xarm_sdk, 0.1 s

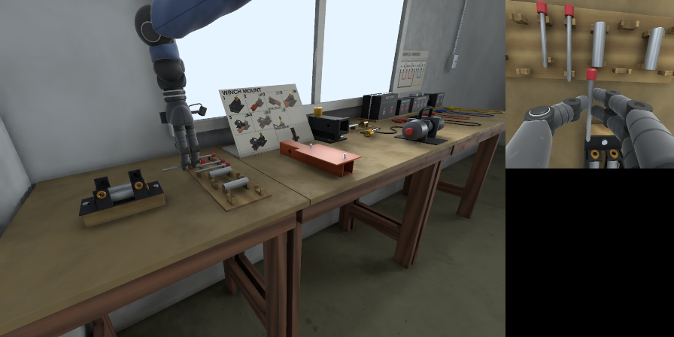R 860 128 81, -7 -2 -100, -98 -19 7, 2, tips 0 -12 176, 15 12 178, -15 12 178. Camera 177 155 311, 88 -30 -37, -34 -94 -5
arm.set_servo_cartesian([860.1, 127.6, 81.4, 175.8, -0.6, -79.2])
arm.set_gripper_position(9)
arm.move_thumb(0.0, -12.2, 176.1)
arm.move_index(15.2, 11.6, 178.5)
arm.move_middle(-15.2, 12.1, 177.9)

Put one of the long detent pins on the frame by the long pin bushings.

arm.set_servo_cartesian([836.1, 148.8, 72.4, 174.4, -0.2, -79.2])
arm.set_gripper_position(3)
arm.move_thumb(0.0, 9.4, 165.4)
arm.move_index(15.2, -7.0, 169.7)
arm.move_middle(-15.2, -3.8, 170.4)
